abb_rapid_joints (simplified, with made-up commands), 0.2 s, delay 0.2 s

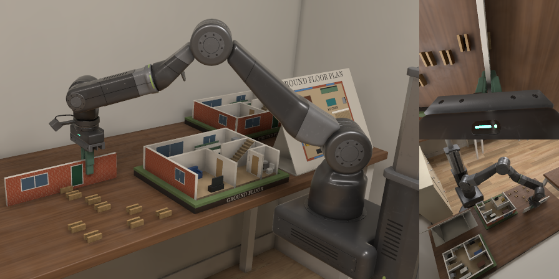R joints -48 62 47 0 71 -42, 567 463 848, 0 -1 -100, 100 0 0, 8. Torso joints 410. Base. Camera -667 1121 1460, 70 -63 -35, -65 -76 6
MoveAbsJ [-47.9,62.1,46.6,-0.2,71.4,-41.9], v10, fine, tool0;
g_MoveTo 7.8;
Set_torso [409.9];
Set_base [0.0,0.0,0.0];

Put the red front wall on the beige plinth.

MoveAbsJ [-47.6,55.4,50.1,0.0,74.5,-42.1], v300, fine, tool0;
g_MoveTo 0.0;
Set_base [0.1,0.1,0.0];
